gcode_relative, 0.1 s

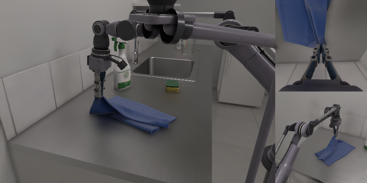R 496 420 97, 9 7 -99, -65 76 -1, 4. Camera -218 620 405, 82 -42 -38, -45 -89 1

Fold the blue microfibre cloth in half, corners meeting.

G91 G1 X0.0 Y0.0 Z0.0 A0.0 B0.0 C0.0 S0.0
